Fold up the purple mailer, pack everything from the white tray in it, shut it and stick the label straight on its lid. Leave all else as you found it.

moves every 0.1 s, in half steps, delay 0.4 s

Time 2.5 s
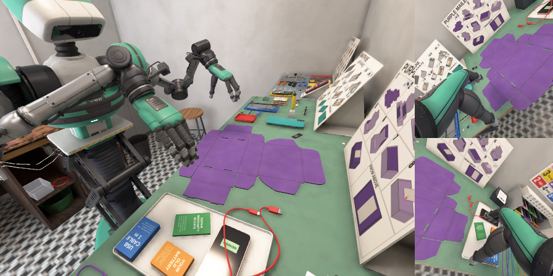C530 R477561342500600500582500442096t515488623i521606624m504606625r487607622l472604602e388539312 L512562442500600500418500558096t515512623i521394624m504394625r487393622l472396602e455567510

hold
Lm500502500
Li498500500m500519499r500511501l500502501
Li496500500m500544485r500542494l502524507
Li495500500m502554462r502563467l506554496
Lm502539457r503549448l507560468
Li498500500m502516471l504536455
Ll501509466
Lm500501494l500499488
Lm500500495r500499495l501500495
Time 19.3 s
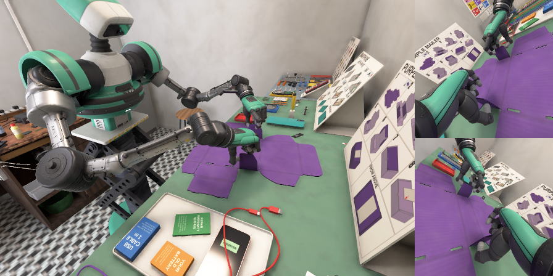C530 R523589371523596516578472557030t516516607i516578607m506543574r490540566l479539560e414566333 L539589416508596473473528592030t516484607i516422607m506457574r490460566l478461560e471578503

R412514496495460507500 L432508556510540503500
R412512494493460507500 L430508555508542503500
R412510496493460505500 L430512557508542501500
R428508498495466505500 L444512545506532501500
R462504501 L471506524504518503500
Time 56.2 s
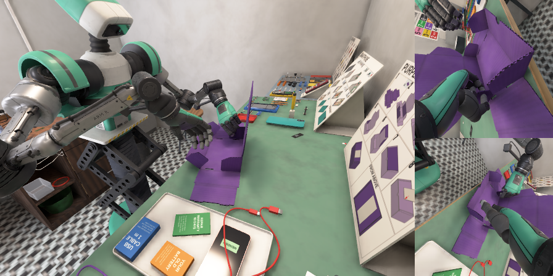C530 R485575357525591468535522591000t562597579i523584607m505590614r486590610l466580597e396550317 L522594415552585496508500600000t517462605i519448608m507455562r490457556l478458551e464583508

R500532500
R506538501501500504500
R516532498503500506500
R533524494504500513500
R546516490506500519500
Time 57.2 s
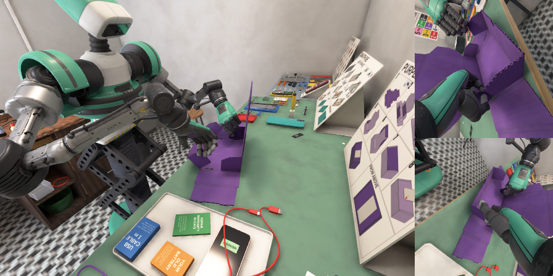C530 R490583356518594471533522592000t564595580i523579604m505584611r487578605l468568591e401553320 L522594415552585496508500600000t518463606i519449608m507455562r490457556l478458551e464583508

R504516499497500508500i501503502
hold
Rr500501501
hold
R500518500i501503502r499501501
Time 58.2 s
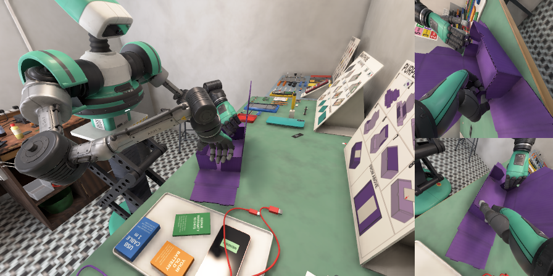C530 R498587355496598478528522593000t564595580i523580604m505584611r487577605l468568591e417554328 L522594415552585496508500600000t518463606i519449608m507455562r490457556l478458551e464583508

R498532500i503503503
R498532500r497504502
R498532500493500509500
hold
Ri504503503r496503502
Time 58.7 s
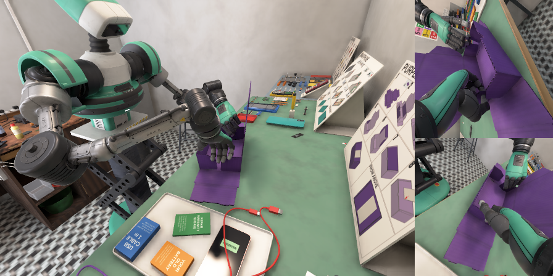C530 R498588355498598480528520594000t564595580i522580604m505584611r488577605l468568591e417554328 L522594415552585496508500600000t518463606i519449608m507455562r490457556l478458551e464583508

hold
Ri504502502
Rr497501501
Ri504501502r497500501
hold
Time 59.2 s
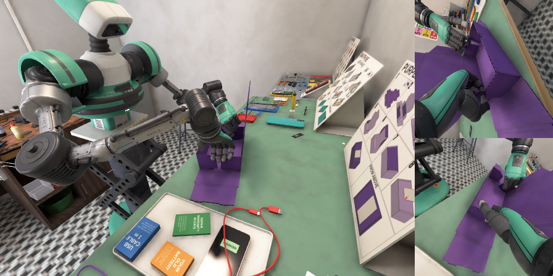C530 R498588356498598481529519594000t564595580i522581605m505584611r488579606l468568591e417554328 L522594415552585496508500600000t518463606i519449608m507455562r490457556l478458551e464583508

Rr497500501 Lt503489495i503513490
Ri504500502r497500501 L508506501502502502500t501497499i501503498
L508504503502504502500t500501500i500499500
Rr498500501 L506502503502504502500t500502500
L506500503500504502500t500503500i499498500
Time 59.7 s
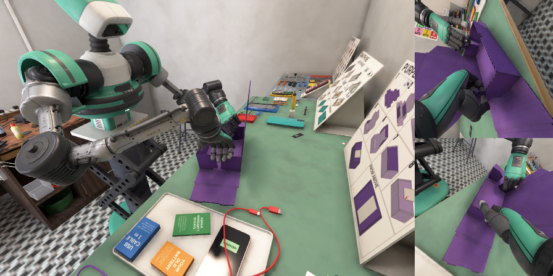C530 R499588356498598481529519594000t564595580i523581605m505584611r487579606l468568591e417554328 L522594415552585496508500600000t518463606i519449608m507455562r490457556l478458551e464583508

Ri504502501 L504498503500504502500t500503500i499497500
Rr498502502 L504490503499504504500t500507501i499491500m500500502r500501502l500501501
L500466500496504512500t499511501i498486500m500501507r500502504l501503503
Ri502503502 L499446506493506519500t500503500i500495500m500502508r500501503l500501504
Rr499503502 L499446524492506527500t499505500i499494500m500501507r500501506l500501503
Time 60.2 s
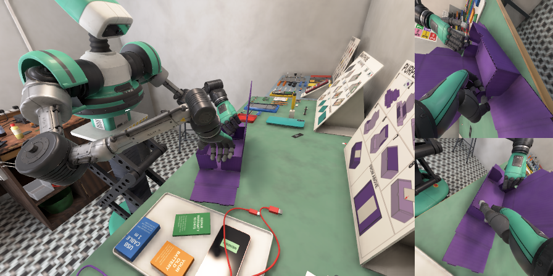C530 R499588356498598481529519594000t564595580i523579605m505584611r486577605l468568591e417554328 L522594416551586495511500599000t518465606i519447608m507455562r490457556l478458551e464582508

Ri502503503 L502464547494506531500t499508501i499492500m499500505l500499504
L506484563497506538500t498514504i498486500r500501505l501501504
Ri502503503 L508494576501506540500t499509502r500500502
L508500580501506540500t499503499r500500502l501501502
L505504585499506538500t500499498m500500501r500500501
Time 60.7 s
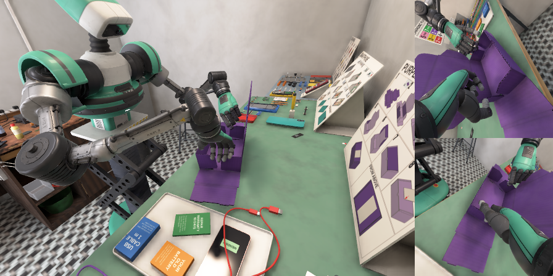C530 R499588356498598481529519594000t564595580i524580604m505584611r486577606l468568591e417554328 L521585418540591489515505599012t517474606i518436608m507457571r490459561l478460555e468579509

L502516591496506534500
L498522589495504526500t500499499e475504537
Ri502503502 L499518556496502516500
hold
L504504499
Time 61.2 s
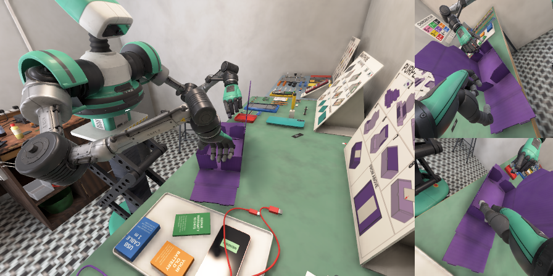C530 R499588356498598481529519594000t564595580i523580605m505584611r487578606l468568591e417554328 L520583436509599486517513598031t516485608i516422608m506457574r490460566l479461559e468575516

hold
hold
hold
hold
Ri502501503 L504504499
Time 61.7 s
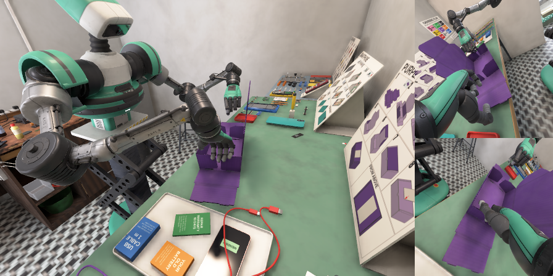C530 R499588356498598481529519594000t564595580i523581605m505584611r487578606l468568591e417555328 L519586448497598482517518597030t516484607i516422608m506457574r490460566l479461559e465576521

hold
hold
Ri503501502
hold
L503504496502500500500
Rr498501502 L505536491506500501500
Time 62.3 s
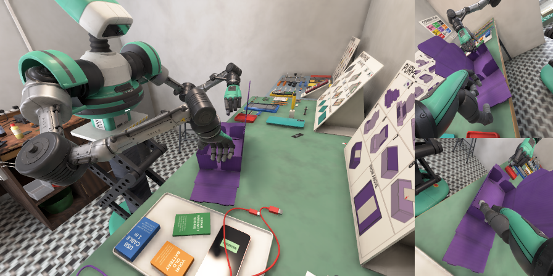C530 R499588356498598481529519594000t564595580i523581606m505584611r487578606l468568591e417555328 L519586449497598482517518597030t516484607i516422608m506457574r490460566l479461559e465576521

L508580483510500499500
Ri503502501 L509592477510500497500
L505566476509500495500
L500530472505502495500
L497510463501502494500
L494496453
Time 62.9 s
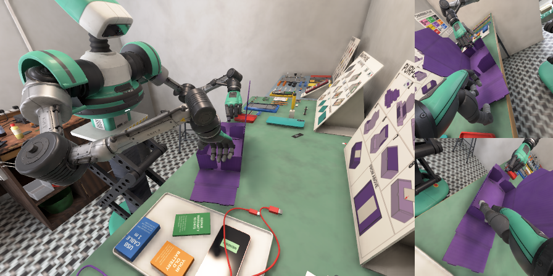C530 R499588356498598481529519594000t564595580i523580606m505584611r487578606l468568591e417555328 L520596447497599487517513598030t516484607i516422608m506457574r490460566l479461559e464577520

Rr497502501 L491488446500502498500
Ri503501502 L489480444504500499500
L488476436506500499500
L487480434t500496499
L492476442504502501500
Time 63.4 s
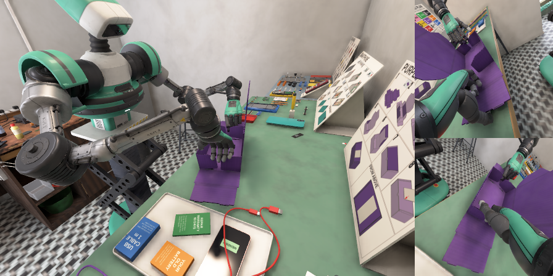C530 R499588356498598481529519594000t564595580i523581605m505584611r487578606l468568591e417555328 L519601439501599490519510598031t516485607i516422608m506457574r490460566l479461559e464579516

Ri503500502r499501501 L490472452500502500500t500497499
L488464456494500501500
Rr499500502 L484456453485500504500t499491496
L477452446479502505500t499489495r500501499
L481452477477504503500
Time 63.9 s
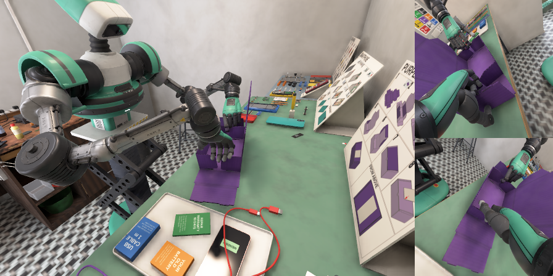C530 R499588356498598481529519594000t564595580i523580605m505584611r486579606l468568591e417555328 L517594428503600494519505598035t517489609i516422608m506457574r490459567l479461559e469578508

Ri503502501 L492460527482504500500t501488494
L508464574486502498500t502493496
L515462597490502497500
Ri502503502r498502501 L523472602494500499500t500500499
Ri502503503r498503501 L527484600t500505502
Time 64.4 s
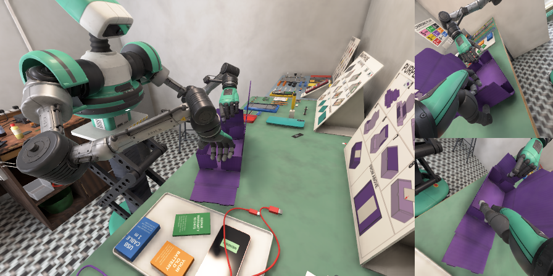C530 R499588356498598481529519594000t564595580i523579605m505584611r487578606l468568591e417555328 L514582422502598482521517596028t515482607i516422608m506457574r490459566l479461559e471577505

L527496598500500502500t500506503
Ri502504503 L527500598t500506502e483490540
Rr498503501 L520500573t500503501
L512500534
hold
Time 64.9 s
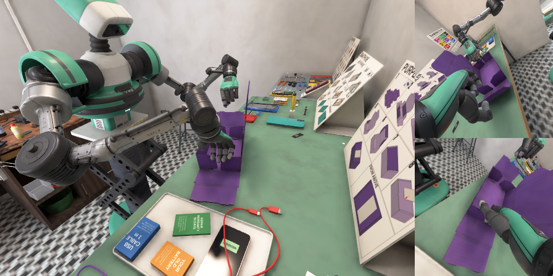C530 R499588356498598481529519594000t564595580i523579604m505584611r487577606l468568591e417555328 L517574445504597476522523595026t516480605i516422608m506457574r490460566l479461559e467576518

hold
Rr497503502
Ri503501502m500501500
hold
Lt501502505i499496507
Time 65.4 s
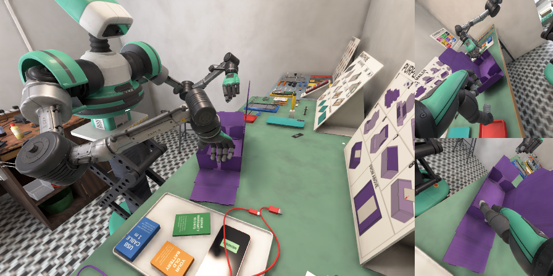C530 R499588356498598481529519594000t564595580i523581605m505584611r487578606l468568591e417554328 L520574457504597476522523595030t516484607i516422608m506457574r490460566l479461559e464574524

Ri503500502r498501502 Lt502510513i499486515
Rm500499500 Lt501519516i499478515
Lt497523510i501480507
Lt498516503
Lt499508499i501497499
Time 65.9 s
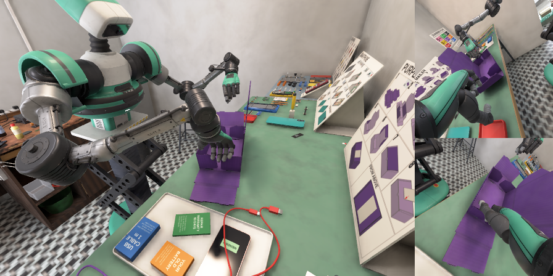C530 R499588356498598481529519594000t564595580i523581605m505585611r487579606l468568591e417555328 L520574458504597476522522595033t517486610i515419613m506457574r490460566l479461559e464574524

Rr498501501 Lt500503499
Ri503501502
hold
hold
Rr498501502
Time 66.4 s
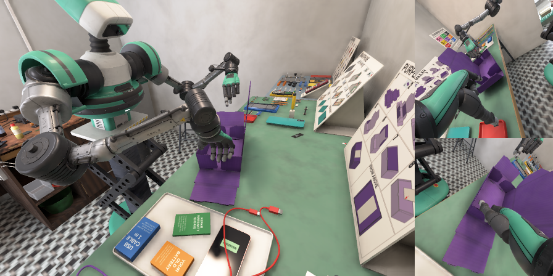C530 R499588356498598481529519594000t564595580i523580605m505584611r487579606l468568591e417555328 L520574457504597476522522595070t516511623i516396624m506457574r490460566l479461559e464574524

Ri503502502
hold
hold
Ri503503502
hold
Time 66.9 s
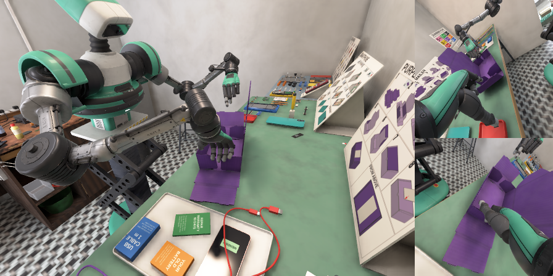C530 R499588356498598481529519594000t564595580i523579605m505584611r487578606l468568591e417554328 L520574457504597476522522595070t515512623i516398625m506457574r490460566l479461559e464574524

hold
hold
hold
hold
hold
hold
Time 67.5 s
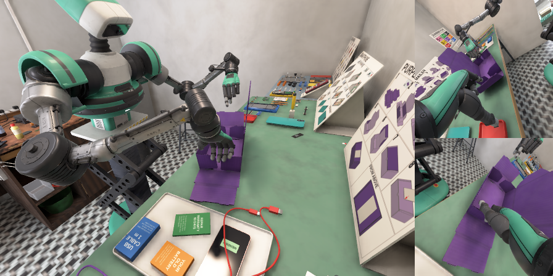C530 R499588356498598481529519594000t564595580i523580605m505584611r487578606l468568591e417554328 L520574457504597476522522595070t515512623i516398625m506457574r490460566l479461559e464574524

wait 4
Rr499502501
Ri503502501
Rr498503501
hold
hold
Ri502501502r498502502
Rm500501500
Rr498501502
Ri502501503
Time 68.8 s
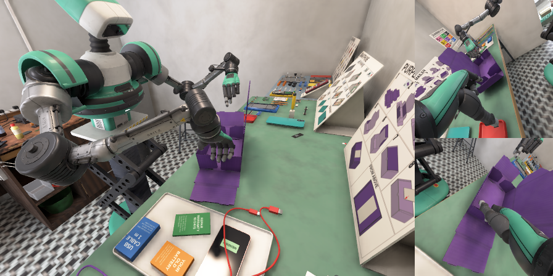C530 R499588356498598481529519594000t564595580i523581604m505584611r487579606l468568591e417555328 L520574457504597476522522595070t515512623i516398625m506457574r490460566l479461559e464574524

hold
hold
hold
hold
Ri503502502r498501502
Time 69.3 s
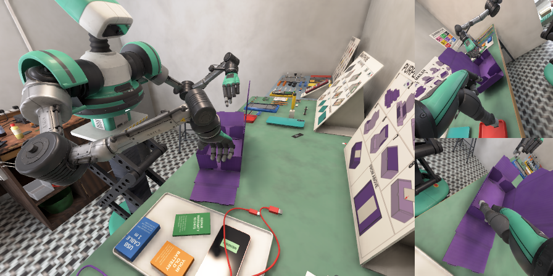C530 R499588356498598481529519594000t564595580i523580605m505585611r487579606l468568591e417555328 L520574457504597476522522595070t515512623i516398625m506457574r490460566l479461559e464574524

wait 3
Rr497501501
hold
hold
Rm500499500 L504502499
Ri503503502
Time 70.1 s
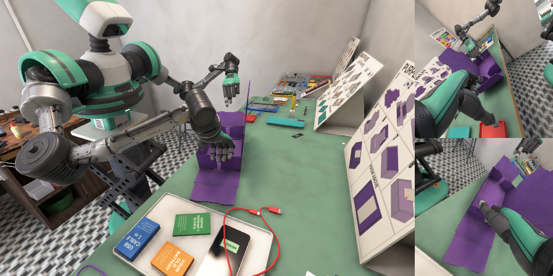C530 R499588356498598481529519594000t564595580i523580605m505585611r487578606l468568591e417555328 L520574457504597476522522595070t515512623i516397625m506457574r490460566l479461559e464574524

hold
Rr498502502
hold
hold
hold
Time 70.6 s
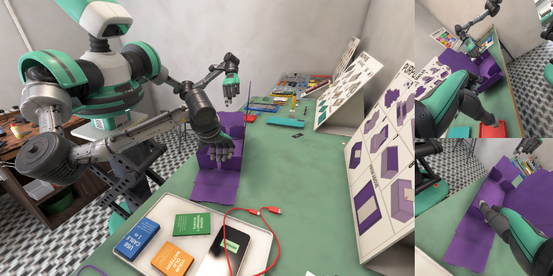C530 R499588356498598481529519594000t564595580i523580605m505584611r486577606l468568591e417555328 L520574458504597476522522595070t515512623i516397625m506457574r490460566l479461559e464574524

Ri503501502r498503502
hold
hold
hold
hold
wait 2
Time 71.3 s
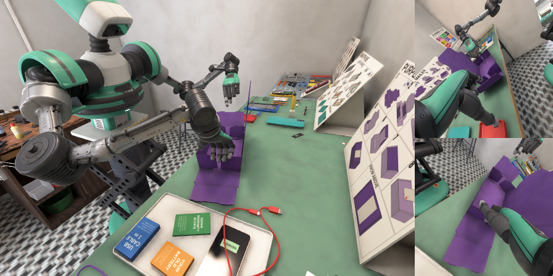C530 R499588356498598481529519594000t564595580i523581605m505584611r487578606l468568591e417555328 L520574458504597476522522595071t515512623i516397625m506457574r490460566l479461559e464574524

hold
Rr499502501
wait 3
Rr498501502
Rm500501500
hold
Rr498501501
hold
Ri503501501
Rr497500501
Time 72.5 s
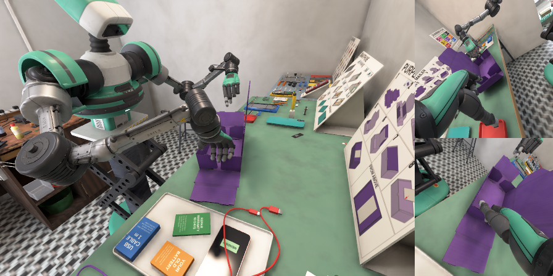C530 R499588356498598481529519594000t564595580i523580605m505584611r487578606l468568591e417555328 L520574458504597476522522595071t515512623i516396624m506457574r490460566l479461559e464574524

hold
Rm500499500
Rr498501502
Ri502502503r498502502
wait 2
Rm500501500r498503502
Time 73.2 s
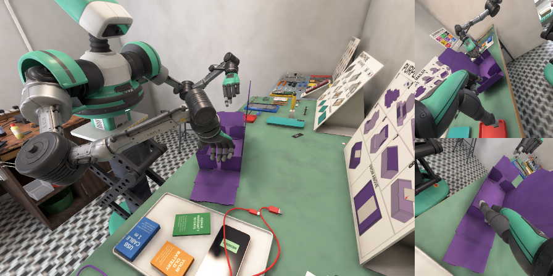C530 R499588356498598481529519594000t564595580i523580604m505584611r487577605l468568591e417555328 L520574458504597476522522595071t515512623i516396624m506457574r490460566l479461559e464574524

hold
Ri503503502
Rr498503502
hold
hold
